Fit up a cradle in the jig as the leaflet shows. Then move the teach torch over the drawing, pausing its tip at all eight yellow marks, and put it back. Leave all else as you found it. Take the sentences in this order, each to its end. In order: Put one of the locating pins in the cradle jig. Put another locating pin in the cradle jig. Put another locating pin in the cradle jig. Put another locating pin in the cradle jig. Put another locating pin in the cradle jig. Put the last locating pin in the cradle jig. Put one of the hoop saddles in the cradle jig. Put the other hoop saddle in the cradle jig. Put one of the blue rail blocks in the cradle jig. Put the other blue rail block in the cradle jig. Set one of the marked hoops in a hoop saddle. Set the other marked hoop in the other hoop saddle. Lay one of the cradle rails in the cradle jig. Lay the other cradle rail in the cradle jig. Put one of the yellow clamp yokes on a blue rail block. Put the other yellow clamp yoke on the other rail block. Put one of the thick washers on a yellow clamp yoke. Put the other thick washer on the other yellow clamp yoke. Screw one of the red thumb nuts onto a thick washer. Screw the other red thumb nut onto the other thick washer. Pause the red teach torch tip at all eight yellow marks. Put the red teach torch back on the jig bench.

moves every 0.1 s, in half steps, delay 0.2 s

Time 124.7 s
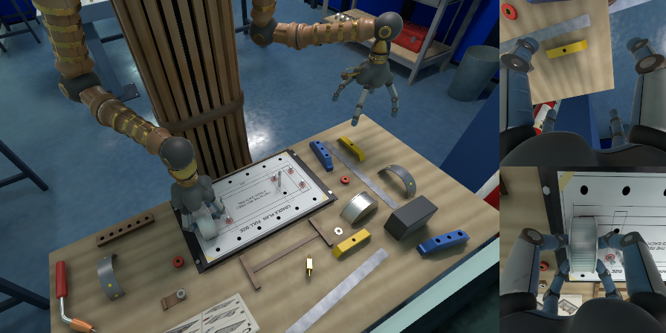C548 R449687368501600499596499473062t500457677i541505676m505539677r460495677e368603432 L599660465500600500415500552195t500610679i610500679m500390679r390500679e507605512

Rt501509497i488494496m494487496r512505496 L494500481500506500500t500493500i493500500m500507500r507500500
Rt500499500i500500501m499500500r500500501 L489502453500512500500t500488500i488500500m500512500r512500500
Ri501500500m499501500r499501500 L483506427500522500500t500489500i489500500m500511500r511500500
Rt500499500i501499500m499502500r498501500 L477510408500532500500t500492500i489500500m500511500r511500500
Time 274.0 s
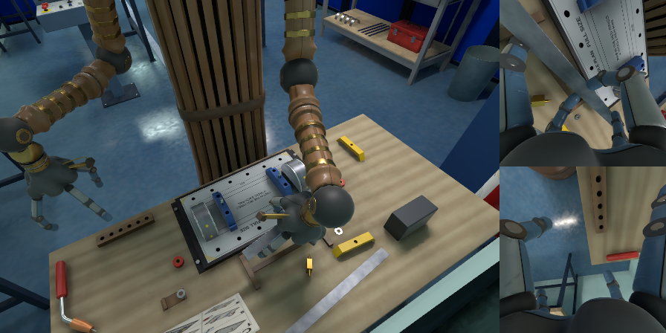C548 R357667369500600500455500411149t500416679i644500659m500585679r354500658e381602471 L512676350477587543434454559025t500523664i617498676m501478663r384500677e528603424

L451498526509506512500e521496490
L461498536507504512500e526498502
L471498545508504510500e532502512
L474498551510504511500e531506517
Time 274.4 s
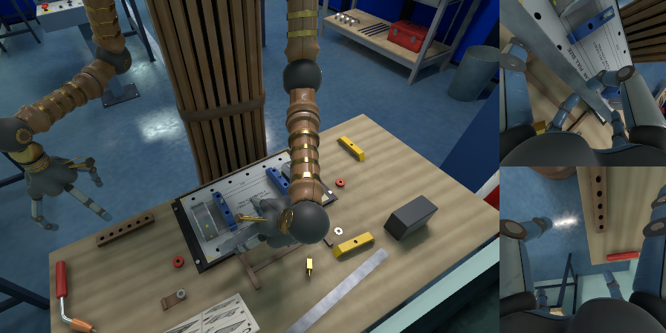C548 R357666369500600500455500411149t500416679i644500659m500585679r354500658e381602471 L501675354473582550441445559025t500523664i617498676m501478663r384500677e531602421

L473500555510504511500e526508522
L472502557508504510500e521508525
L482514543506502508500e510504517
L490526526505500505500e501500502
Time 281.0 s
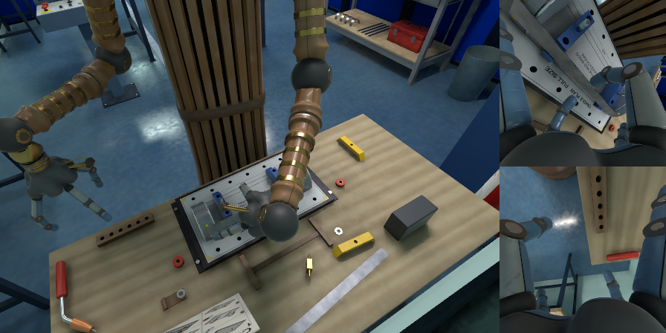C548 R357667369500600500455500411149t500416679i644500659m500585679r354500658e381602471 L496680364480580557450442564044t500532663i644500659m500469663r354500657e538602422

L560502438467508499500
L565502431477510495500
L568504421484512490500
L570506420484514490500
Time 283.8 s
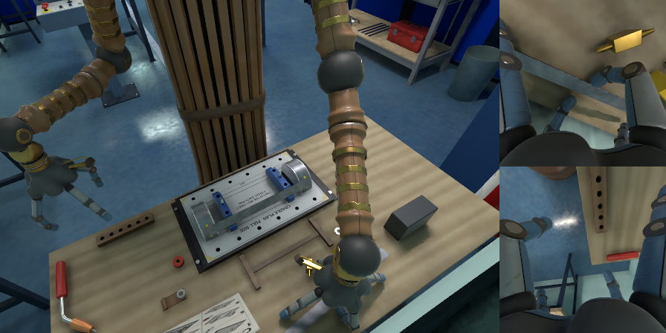C548 R357667369500600500455500411149t500416679i644500659m500585679r354500658e381602471 L545702307500600500470500595044t500532663i644500659m500468663r354500657e550589403

L501500502
hold
L501500502
L501502502
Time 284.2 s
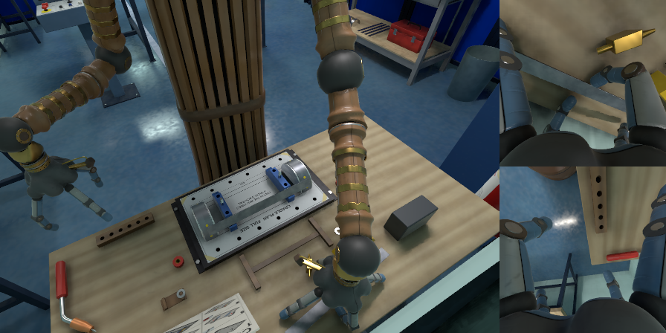C548 R357667369500600500455500411149t500416679i644500659m500585679r354500658e381602471 L545702307500600500470500595044t500532663i644500659m500468663r354500657e550589403

hold
L500500502
L500502502
L501502502
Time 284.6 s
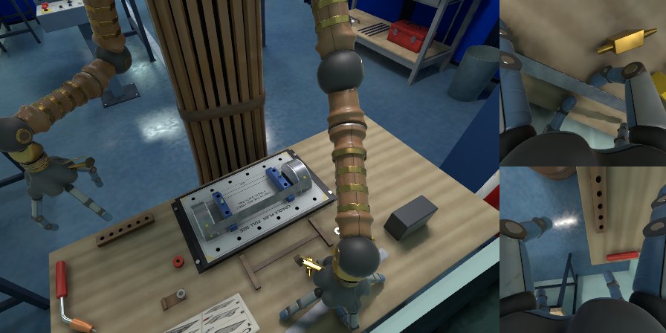C548 R357667369500600500455500411149t500416679i644500659m500585679r354500658e381602471 L545703307500600500470500595044t500532663i644500659m500468663r354500657e550589402

L501502502
hold
hold
hold
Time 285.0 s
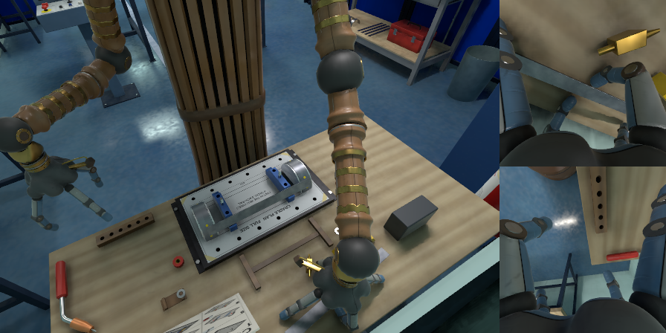C548 R357667369500600500455500411149t500416679i644500659m500585679r354500658e381602471 L545704307500600500470500595044t500532663i644500659m500469663r354500657e549588402

L501500504
Lt500499500
hold
L501502502
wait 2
Lt500501500
hold
Lm500499501
hold
Lt500498501m500501501
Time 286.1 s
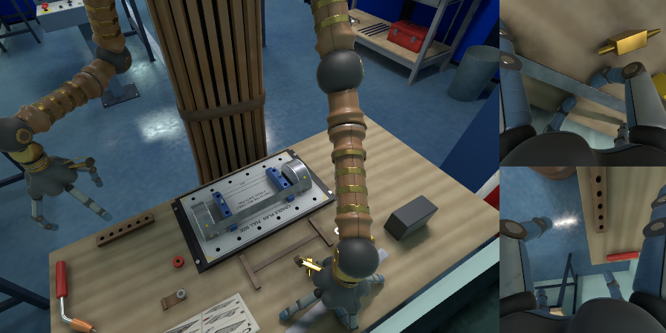C548 R357667369500600500455500411149t500416679i644500659m500585679r354500658e381602471 L545704307500600500470500595043t500532662i644500659m500469662r354500657e549588401

Lt500495501m500504501
L501504504
Lt500495500m500505500
Lt500496500m500504500
Lt500496501m500504501
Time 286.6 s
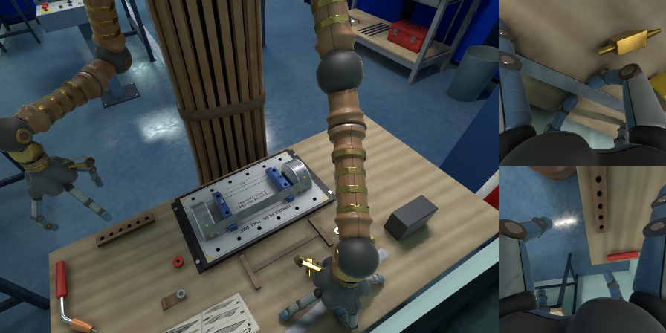C548 R357666369500600500455500411149t500416679i644500659m500585679r354500658e381602471 L545704307500600500470500595034t500527662i644500659m500473662r354500657e549588401

L501506502t500497501m500504501
Lt500499499i501500499m500503498
L501506504t500493494i498500502m500511492r504500503
Lt500488491i494500505m500519486r508500506
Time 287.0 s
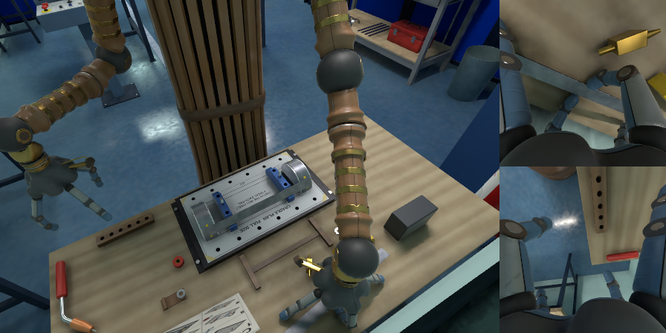C548 R357666369500600500455500411149t500416679i644500659m500585679r354500658e381602471 L545704307500600500470500595028t500524663i644500659m500476663r354500657e549588401

Lt500486490i491500507m500521484r508500506
Li491500507m500521485r508500506
Lt500486491i492500506r508500506
L503504505i492500506m499520486
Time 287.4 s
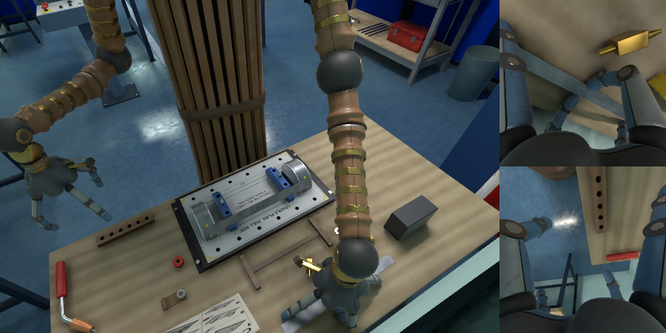C548 R357667369500600500455500411149t500416679i644500659m500585679r354500658e381602470 L544704307500600500470500595026t500523661i639500664m501477661r360500662e549588401

hold
L503506505
Lt500486490i492499506m499521485
hold
hold
L503506505
hold
hold
L503504505
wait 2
L501498502
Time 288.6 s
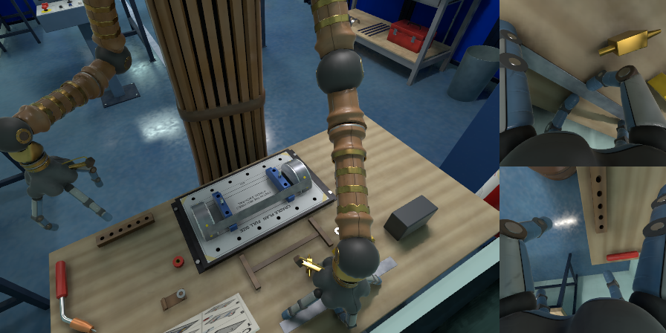C548 R357667369500600500455500411149t500416679i644500659m500585679r354500658e381602470 L544704307499600500470500595026t500522662i637500666m501477662r361500663e549588401

L503498505
Lt500485489m499523484r508501506
L501498504
L501496504m499523483r508500505
L501496504t500485488m499523482r508500505
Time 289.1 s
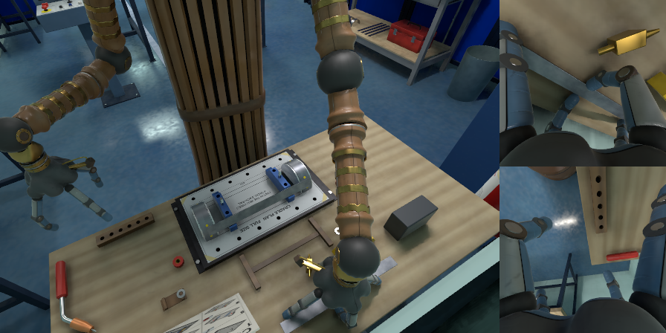C548 R357666369500600500455500411149t500416679i644500659m500585679r354500658e381602471 L545704307499600500470500595025t500522663i635500667m500477663r363500665e550589402

L501496502r508500505
L501496502r508501505
L501494502
L501494502r508501505
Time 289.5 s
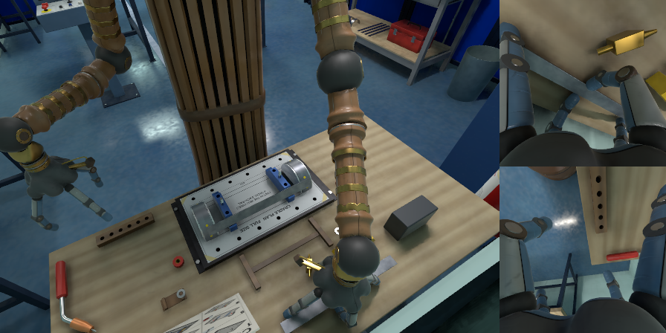C548 R357666369500600500455500411149t500416679i644500659m500585679r354500658e381602471 L545703307500600500470500595025t500522663i633500668m500477663r367499668e550589402

L501492502r508501505
L501492502r508501505
L501492502r509501505
L501492502
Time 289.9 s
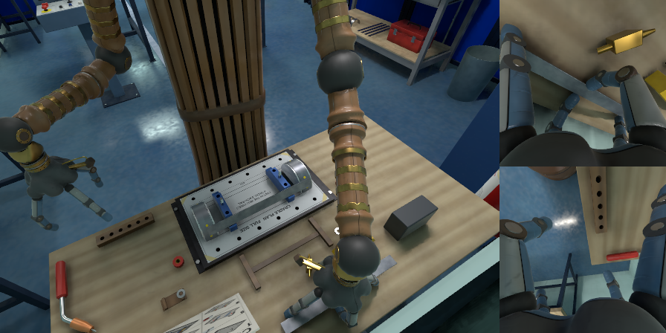C548 R357666369500600500455500411149t500416679i644500659m500585679r354500658e381602471 L545702307500600500470500595025t500522663i631500670m500477663r372499671e550589403

L501490504r508501504
L500488502
L500490502r506501503
L501494502
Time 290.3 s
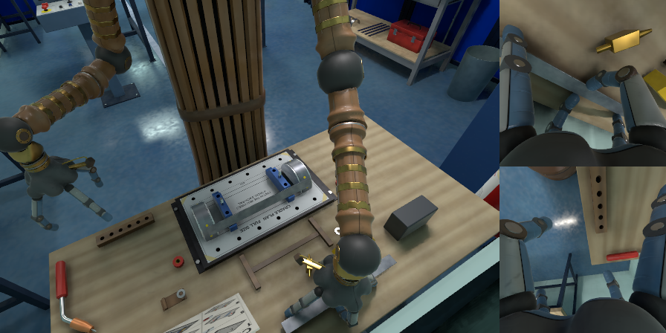C548 R357666369500600500455500411149t500416679i644500659m500585679r354500658e381602471 L545701307500600500470500595025t500522663i630500671m500477663r379499675e550590404

hold
hold
hold
Le491498496
Le484502496
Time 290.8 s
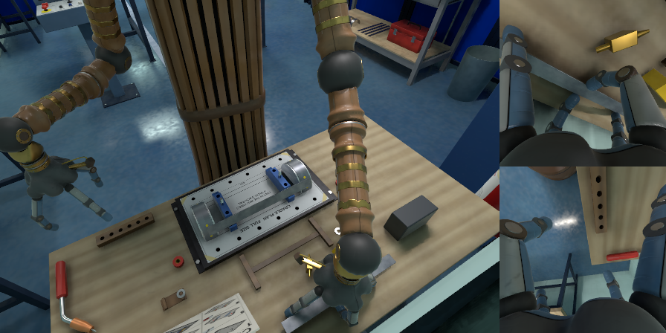C548 R357666369500600500455500411149t500416679i644500659m500585679r354500658e381602471 L545700307500600500470500595025t500522663i630500671m500477664r382498676e550590404

Le480504497
hold
Le480502497
Le474502496
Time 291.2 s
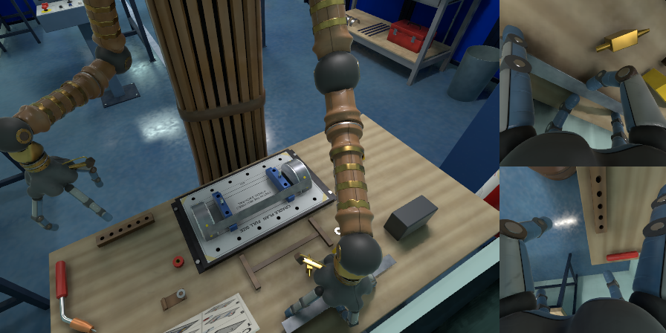C548 R357667369500600500455500411149t500416679i644500659m500585679r354500658e381602471 L545700307500600500470500595025t500522663i630500671m500477664r382498676e547591405

hold
Le481500495
hold
Le479500495
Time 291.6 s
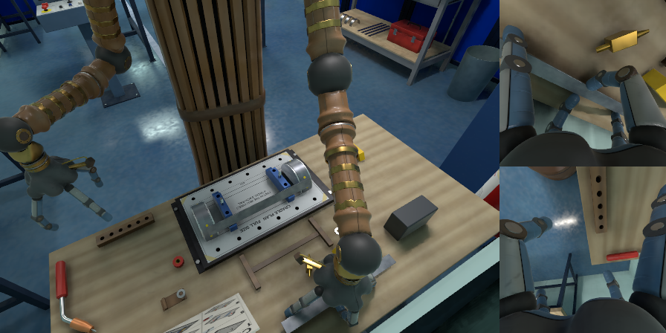C548 R357667369500600500455500411149t500416679i644500659m500585679r354500658e381602471 L544700307500600500470500595025t500522663i630500671m500477663r382498676e544591405

hold
L499490504e484502500
L503474503
L501458502
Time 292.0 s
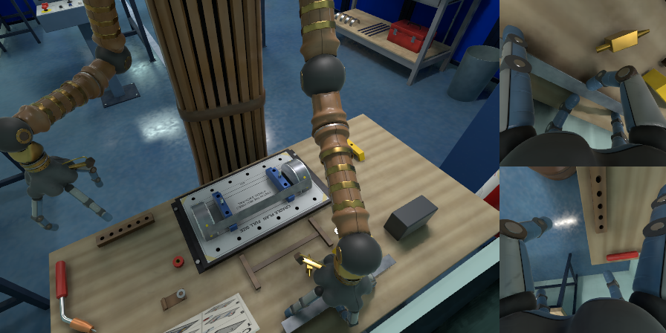C548 R357667369500600500455500411149t500416679i644500659m500585679r354500658e381602471 L545700307500600500470500595025t500522663i630500671m500477663r382498676e539593405

L501446502
L496434509
L492422515t500485489m500524481
L485418527
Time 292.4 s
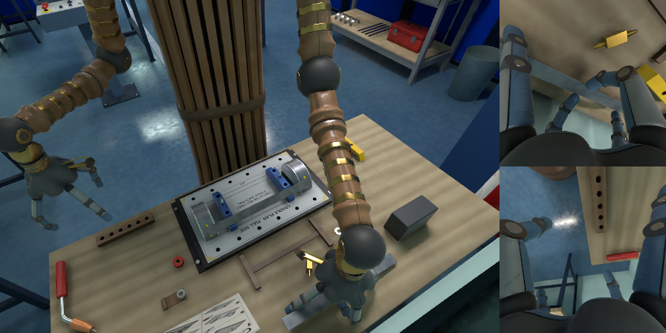C548 R357667369500600500455500411149t500416679i644500659m500585679r354500658e381602471 L545690308500600499470501595025t500522663i630501671m500477664r384500677e538596411

L476418540
L465432553502502499500
L454450567
L447470576
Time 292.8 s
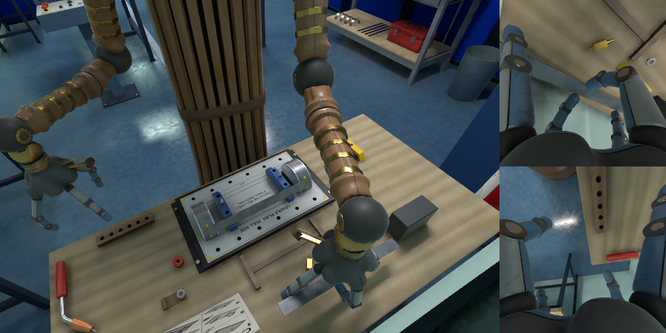C548 R357667369500600500455500411149t500416679i644500659m500585679r354500658e381602471 L540673314500600499470501595025t500521663i630501671m499477664r384500677e536601421

L447484580
L446492582
L444498583500500498500
L443500585493500494500
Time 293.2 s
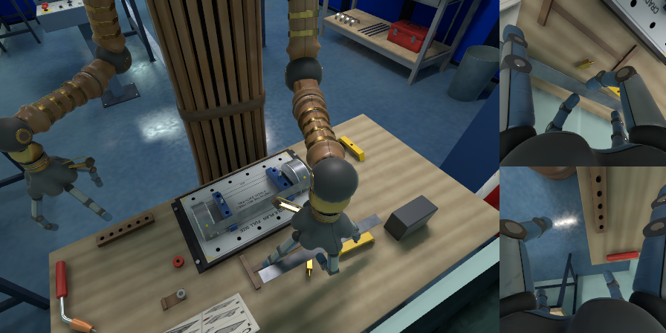C548 R357667369500600500455500411149t500416679i644500659m500585679r354500658e381602471 L530667328500600499471501596025t500521663i630501671m499477664r384500677e532606433

L445498588482500490500m501524480
L443496587476500486500
L444496583475500486500
L444500581475500486500
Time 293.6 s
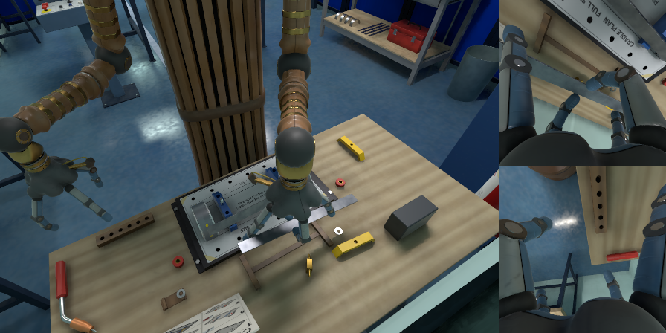C548 R357667369500600500455500411149t500416679i644500659m500585679r354500658e381602470 L516666349506599489471512595025t500521663i630501671m499477664r384500677e527611462

L442504583475500486500
L440504583475500486500
L440502583475502486500
L442500583475502486500
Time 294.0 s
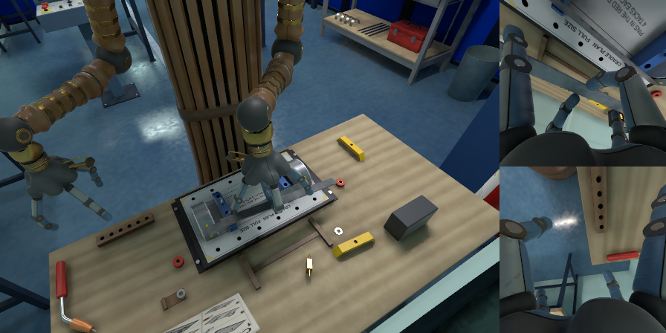C548 R357667369500600500455500411149t500416679i644500659m500585679r354500658e381602470 L503667366517594470473534590025t500521663i630501671m499477664r384500677e527609488

L442498583476500486500
L442500583478500487500
L442504583478500487500
L442508581480500489500
